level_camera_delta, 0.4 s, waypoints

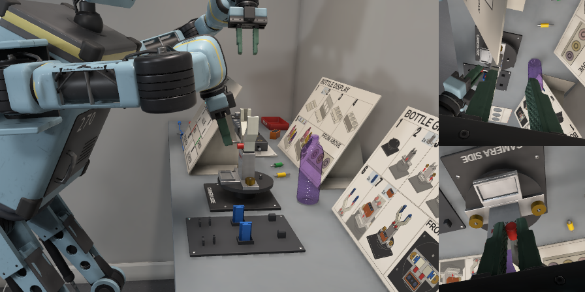R 28 272 1000, 32 95 4, -12 0 99, 12. L 85 61 1235, 4 93 -37, 100 0 10, 33. Base. Camera 425, 1 28 96, 100 -3 0

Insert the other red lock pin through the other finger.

R508499502500499501496 L500500500 B500500500
